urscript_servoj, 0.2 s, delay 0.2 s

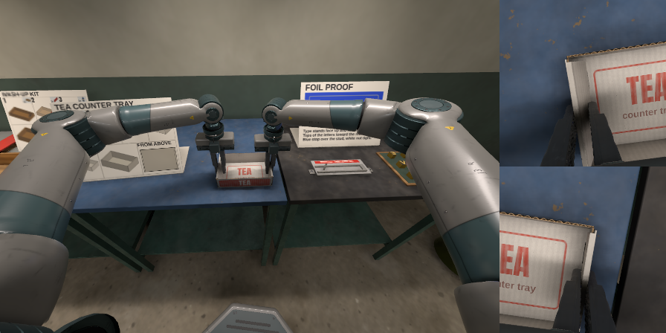R joints 95 16 -101 86 -85 81 -119, 646 -24 16, 0 0 -100, 14 -99 0, 6. L joints 89 36 -90 101 -91 90 -107, 614 175 30, 0 0 -100, 14 -99 0, 17. Torso joints 629. Base. Head 6 43. Camera 139 9 509, 72 7 -69, 10 -100 0
servoj([1.6633, 0.2730, -1.7597, 1.4951, -1.4773, 1.4123, -2.0764]) # right
rq_move(243) # right
servoj([1.5611, 0.6299, -1.5624, 1.7597, -1.5811, 1.5711, -1.8744]) # left
rq_move(221) # left
set_torso([0.629])
set_base([0.000, 0.000, 0.0000])
set_head([0.0967, 0.7504])

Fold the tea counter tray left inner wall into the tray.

servoj([1.6625, 0.2739, -1.7578, 1.4935, -1.4737, 1.4127, -2.0820]) # right
rq_move(245) # right
servoj([1.5682, 0.6387, -1.5598, 1.7649, -1.5773, 1.5801, -1.8742]) # left
rq_move(239) # left
set_base([0.000, 0.000, 0.0001])
